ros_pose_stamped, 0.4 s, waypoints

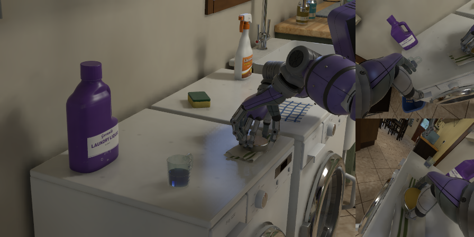R 362 -232 874, 8 6 -99, 80 59 10, 76, tips 15 3 124, 21 92 126, 4 96 125, -13 91 122. L 477 19 1003, 0 0 -100, -82 57 0, 63, tips 15 -8 124, 21 -86 125, 4 -86 125, -13 -86 122. Camera 1045 1272 1545, -26 -90 -35, -96 27 1
right_pose: {position: {x: 0.3622, y: -0.2324, z: 0.8741}, orientation: {x: 0.448, y: 0.892, z: 0.046, w: 0.022}}
right_gripper: {position: 0.0758}
right_thumb: {thumb_x: 0.0150, thumb_y: 0.0032, thumb_z: 0.1245}
right_index: {index_x: 0.0210, index_y: 0.0925, index_z: 0.1258}
right_middle: {middle_x: 0.0042, middle_y: 0.0957, middle_z: 0.1254}
right_ring: {ring_x: -0.0131, ring_y: 0.0914, ring_z: 0.1216}
left_pose: {position: {x: 0.4772, y: 0.0189, z: 1.0033}, orientation: {x: 0.466, y: -0.885, z: -0.001, w: 0.000}}
left_gripper: {position: 0.0632}
left_thumb: {thumb_x: 0.0149, thumb_y: -0.0076, thumb_z: 0.1242}
left_index: {index_x: 0.0209, index_y: -0.0856, index_z: 0.1253}
left_middle: {middle_x: 0.0036, middle_y: -0.0861, middle_z: 0.1249}
left_ring: {ring_x: -0.0126, ring_y: -0.0857, ring_z: 0.1220}

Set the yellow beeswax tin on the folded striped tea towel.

right_pose: {position: {x: 0.3622, y: -0.2325, z: 0.8744}, orientation: {x: 0.448, y: 0.892, z: 0.046, w: 0.022}}
right_gripper: {position: 0.0819}
right_thumb: {thumb_x: 0.0149, thumb_y: -0.0001, thumb_z: 0.1243}
right_index: {index_x: 0.0212, index_y: 0.0958, index_z: 0.1258}
right_middle: {middle_x: 0.0041, middle_y: 0.0997, middle_z: 0.1254}
right_ring: {ring_x: -0.0131, ring_y: 0.0955, ring_z: 0.1217}
left_gripper: {position: 0.0633}
left_thumb: {thumb_x: 0.0148, thumb_y: -0.0074, thumb_z: 0.1242}
left_index: {index_x: 0.0209, index_y: -0.0857, index_z: 0.1252}
left_ring: {ring_x: -0.0125, ring_y: -0.0850, ring_z: 0.1220}
